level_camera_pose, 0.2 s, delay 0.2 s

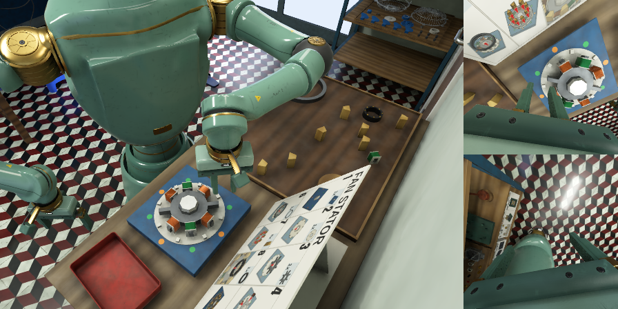R -468 827 445, 0 100 0, -100 0 2, 110. L -10 574 405, 0 100 0, -99 -1 -14, 30. Base. Camera 1491, 1 75 66, 100 -1 0
R383707361500600500400500502110 L498644351500600500401499486030 B500500500

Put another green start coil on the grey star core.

L515643369499600501401499487030
